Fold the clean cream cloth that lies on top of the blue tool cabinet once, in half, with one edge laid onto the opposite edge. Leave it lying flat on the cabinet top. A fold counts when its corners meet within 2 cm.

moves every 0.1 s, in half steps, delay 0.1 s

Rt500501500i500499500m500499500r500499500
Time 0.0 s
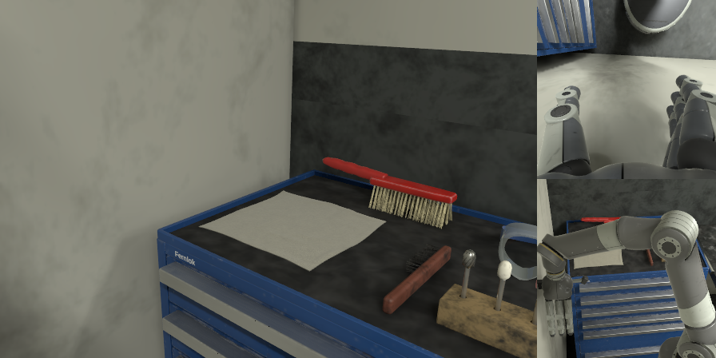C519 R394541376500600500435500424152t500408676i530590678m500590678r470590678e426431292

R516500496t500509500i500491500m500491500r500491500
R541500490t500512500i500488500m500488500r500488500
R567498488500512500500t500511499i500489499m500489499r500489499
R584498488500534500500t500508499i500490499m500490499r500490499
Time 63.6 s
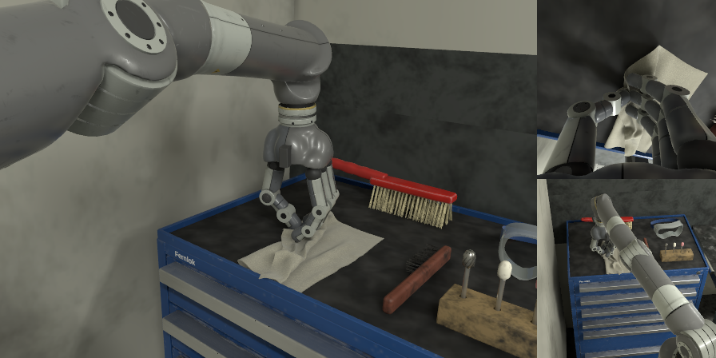C519 R514584441504600503592497462000t500493672i530509676m500513677r470509675e466509352

hold
Rt500501500m500497500r500500501
Ri500499500
hold
R500500500t500502500i500499500m500497499r500499501
R501494501501500501500
R501486501503500503500i500499500m500496499
R503478500503500506500t500502500i500499500r500499500
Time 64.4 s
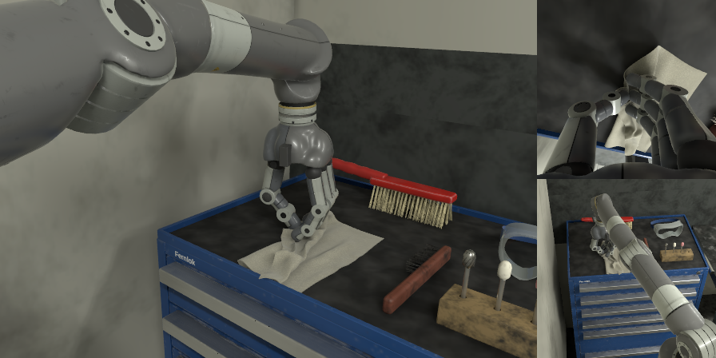C519 R514584442504600503592498462000t500493673i530508677m500512677r470509676e466509352

R506474500504500507500i500498500
R507478499506500506500t500503500m500495499r500499500
R504488499503500503500t500503499r500499500
Rt500503499i500499500m500494498r500498500
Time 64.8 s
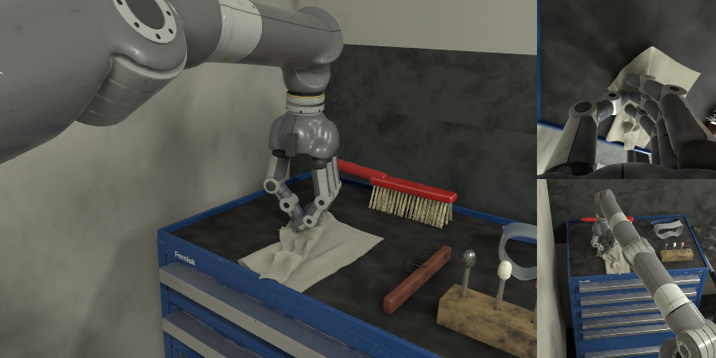C519 R515579442499600506592503462000t500493673i530506677m500512678r470508676e468506350

Rt500504499i500498500
hold
Rm500493498r500499500
R499498499
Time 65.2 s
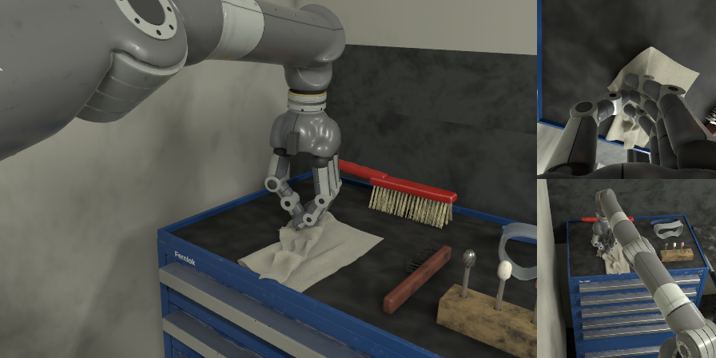C519 R515579442499600507592503462000t500494673i530505677m500512678r470506676e469506350

R494490497497502500500t500497500i500505501m500498499r500505501
R489478494497504500500t500485501i500516501m500508499r500514501
R485470490496508499500t500477502i500517501m500515499r500518501
R480464489494508500500t500479502i500518501m500515500r500517501
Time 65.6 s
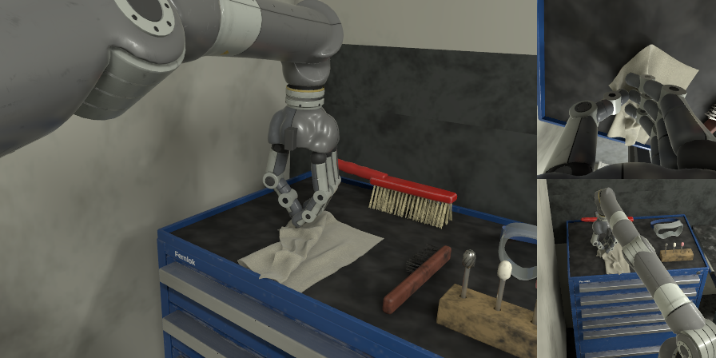C519 R514577441499600505592503461000t500490674i530510677m500513678r470511677e467504350

R482466490494506500500t500487501m500509500
R486472489494506500500
R486474491494506500500m500501500
R487478493497506500500
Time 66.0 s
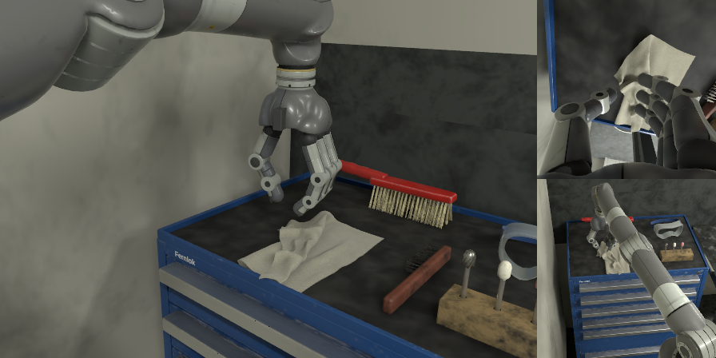C519 R511569439500600502590501455033t500471676i530527678m500527678r470527678e464499350

R493488496
hold
hold
hold
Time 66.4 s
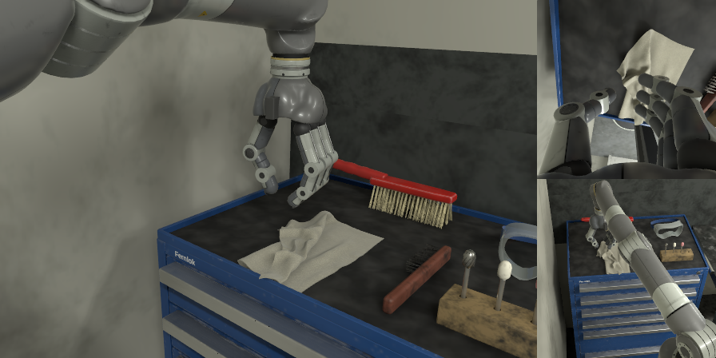C519 R509566438500600501588500453034t500470676i530527678m500527678r470527678e462497350

R507514510500508497500t500494500i500507500m500507500r500506500
R513528521500516494500
R515540524503518494500
R511542520504518493500m500502500
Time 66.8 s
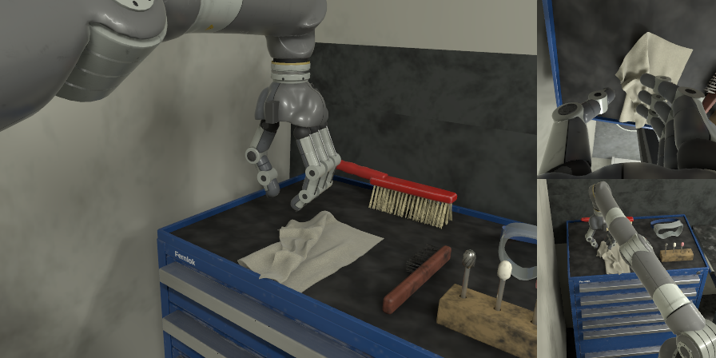C519 R510569440502600500585498448042t500466676i530532678m500532678r470531678e466504351

R503540511504518493500r500501500
R499542504503516494500
R500534503503510497500
R501524501
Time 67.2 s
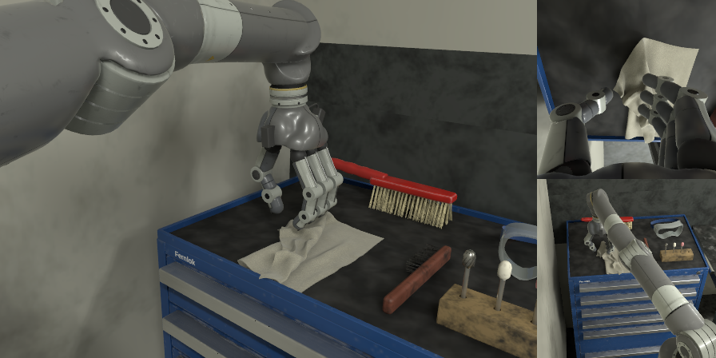C519 R512579443507600502577496437046t500464676i530534678m500534678r470533678e465509352

R500516500
R500512500
R500508500
R500504500
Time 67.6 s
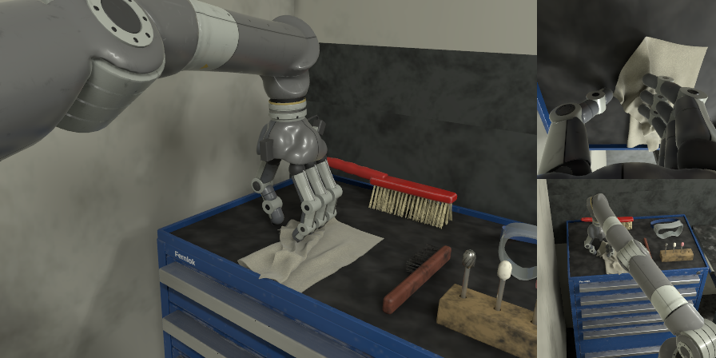C519 R512583443507600502576496436046t500464676i530534678m500534678r470534678e463509353

hold
hold
R496492499496502490500
R490484499492504480500t500504500i500496500m500496500r500496500
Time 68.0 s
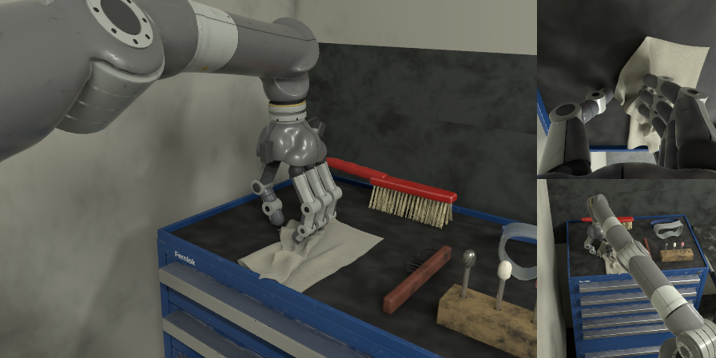C519 R512584443507600502577496436046t500464676i530534678m500534678r470534678e463509353

R482486498490502479500t500503500i500498500m500499500r500498500
R482494496490500484500i500497500m500497500r500497500
R486500494492500489500t500505500i500495500m500495500r500495500
R489504494493500493500i500495500r500495500
